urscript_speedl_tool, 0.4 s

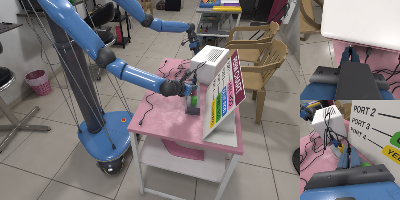R 208 573 791, 68 42 59, 66 0 -76, 11. L 341 634 1262, 34 91 -24, -57 0 -82, 11. Base. Camera 1478, -3 64 77, 100 5 0

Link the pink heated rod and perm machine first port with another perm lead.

speedl(in_tool([-0.018, 0.000, 0.006, 0.00, 0.01, 0.00]), a=5) # right
rq_move(255) # right
speedl(in_tool([0.015, 0.000, 0.009, 0.01, 0.00, 0.00]), a=5) # left
rq_move(255) # left
set_base([0.000, 0.000, 0.000])
